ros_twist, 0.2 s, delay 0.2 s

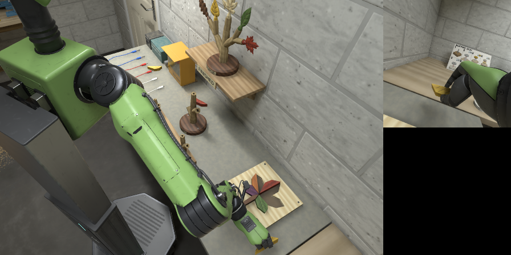R 93 -649 111, 7 -49 -87, -50 -77 39, 10, tips 15 29 124, 16 62 126, 7 45 63, -10 43 55. Base. Camera -234 -550 986, 56 32 -77, 50 -87 0

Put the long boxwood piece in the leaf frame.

twist: {linear: {x: 0.106, y: -0.011, z: -0.025}, angular: {x: -0.08, y: -0.36, z: -0.49}}
gripper: {position: 0.000}
thumb: {thumb_x: 0.000, thumb_y: 0.000, thumb_z: 0.000}
index: {index_x: 0.000, index_y: 0.000, index_z: 0.000}
middle: {middle_x: 0.000, middle_y: 0.000, middle_z: 0.000}
ring: {ring_x: 0.000, ring_y: 0.000, ring_z: 0.000}
cmd_vel: {linear: {x: 0.000, y: 0.000}, angular: {z: 0.00}}
